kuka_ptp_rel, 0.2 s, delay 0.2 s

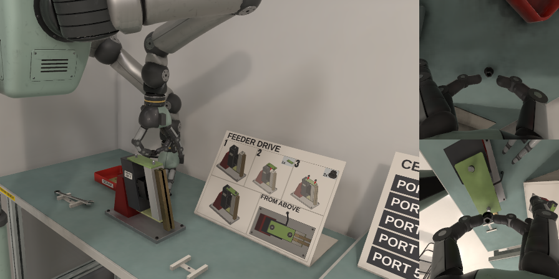R joints 104 21 -121 130 -62 -6 -154, 350 -94 236, 0 0 -100, 98 -21 0, 14, tips 0 -18 130, 23 79 145, 0 14 130, -23 78 145. L joints 74 5 -122 63 -53 1 8, 534 55 28, -2 -2 -100, 82 58 -2, 24, tips 0 22 129, 23 -102 129, 0 -20 131, -23 -103 129. Torso joints 865. Base. Camera -307 -938 598, 70 66 -28, 70 -71 6

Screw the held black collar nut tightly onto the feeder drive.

R: PTP_REL {A1 0.01, A2 -0.05, A3 0.02, A4 -0.02, A5 -0.01, A6 0.03, A7 0.04}
R: GRIP(0.0)
R: SET_middle({middle_x 0.0, middle_y 1.0, middle_z 1.0})
L: PTP_REL {A1 0.03, A2 0.05, A3 0.00, A4 0.03, A5 0.01, A6 0.02, A7 -0.02}
L: GRIP(24.1)
